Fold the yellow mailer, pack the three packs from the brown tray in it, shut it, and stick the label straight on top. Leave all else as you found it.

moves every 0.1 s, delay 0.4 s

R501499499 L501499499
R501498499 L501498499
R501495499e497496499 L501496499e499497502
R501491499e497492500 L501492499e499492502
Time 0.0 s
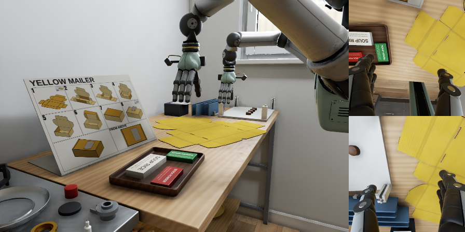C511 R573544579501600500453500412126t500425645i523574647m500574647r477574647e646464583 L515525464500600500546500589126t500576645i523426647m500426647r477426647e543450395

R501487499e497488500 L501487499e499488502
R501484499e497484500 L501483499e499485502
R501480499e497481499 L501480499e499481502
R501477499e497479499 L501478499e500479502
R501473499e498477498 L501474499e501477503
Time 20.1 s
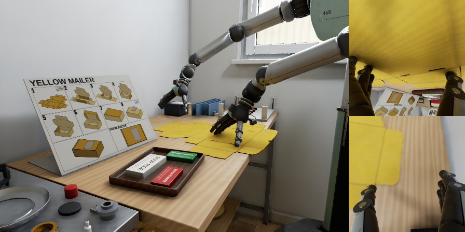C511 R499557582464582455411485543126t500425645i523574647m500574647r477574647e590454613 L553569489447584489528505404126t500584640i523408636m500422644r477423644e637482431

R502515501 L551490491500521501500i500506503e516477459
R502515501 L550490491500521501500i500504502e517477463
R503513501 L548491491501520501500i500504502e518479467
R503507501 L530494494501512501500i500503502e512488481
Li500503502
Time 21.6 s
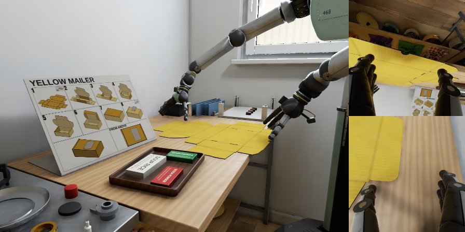C511 R500567583464582455411484543126t500425645i523574647m500574647r477574647e590461607 L595561482446581524468507405126t500576645i523426646m500426647r477426647e651467395

R501500495
R500499489
R498499485
R496500484
R495500485
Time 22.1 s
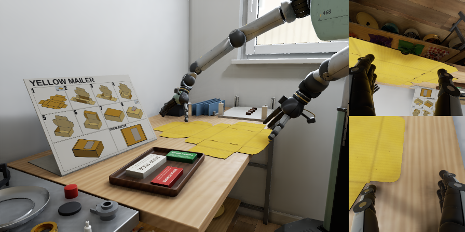C511 R500568582464582455411485543126t500424645i523574647m500574647r477574647e590462606 L595561482446581524468507405126t500576645i523426646m500426647r477426647e651467395

R494500485
R494500484
R494499484
R493499485t500502501
R493499485
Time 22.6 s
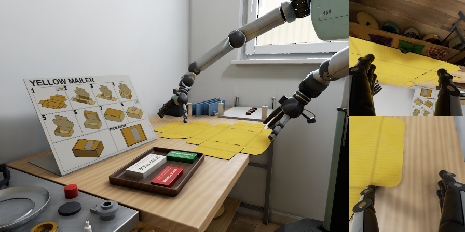C511 R498569575465582455411485543126t500423644i523574647m500574647r477574647e587463600 L595561482446581524468507405126t500576645i523426646m500426647r477426647e651467395

R496499488
hold
Rt500502501
R502500499
Rt500503501
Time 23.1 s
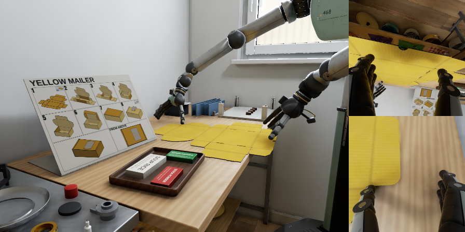C511 R494569567465582455411485542126t500423645i523574647m500574647r477574647e584465591 L595561482446581524468507405126t500576645i523426646m500426647r477426647e651467395

hold
hold
R501494506 L501502499
R503488513499501502500 L501504499
R508484516490504507500t500501500 L502508499
